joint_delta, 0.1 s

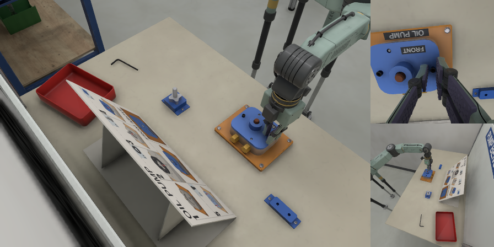R joints -69 105 89 65 -103 -97 7, 735 370 75, 0 0 -100, 6 100 0, 13. Torso joints 617. Base. Camera 1191 578 766, -36 -45 -82, -78 63 -1

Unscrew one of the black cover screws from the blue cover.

R499494489501510493788500
